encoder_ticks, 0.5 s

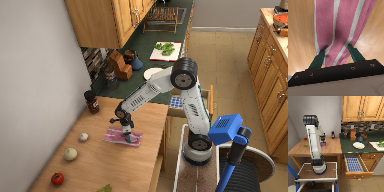R joints -1 10 127 5 46 -25, 668 -7 933, -3 7 -100, 37 -92 -7, 73. Camera 305 666 1924, 24 -71 -66, -96 -26 -8
2036,2157,3488,2109,2568,1766,73

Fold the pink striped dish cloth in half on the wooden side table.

2026,2156,3495,2110,2562,1775,70
